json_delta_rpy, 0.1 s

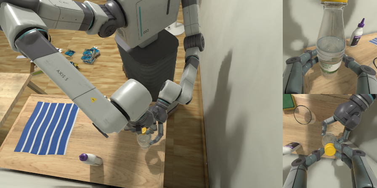R 491 -407 232, 1 -1 -100, 55 83 0, 21, tips 0 -21 145, 12 17 146, -12 18 146. L 489 -404 110, 31 -88 -37, -94 -33 0, 53, tips 0 36 145, 12 -34 146, -12 -34 146. Camera 654 -462 769, -46 23 -86, 60 79 -11

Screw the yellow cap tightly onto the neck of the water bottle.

{"right": {"grip": 0.05}, "left": {"grip": 0.33, "thumb": {"thumb_x": 0.0, "thumb_y": 10.5, "thumb_z": 2.0}, "index": {"index_x": 0.0, "index_y": -9.0, "index_z": 1.5}, "middle": {"middle_x": 0.0, "middle_y": -9.0, "middle_z": 1.5}}}
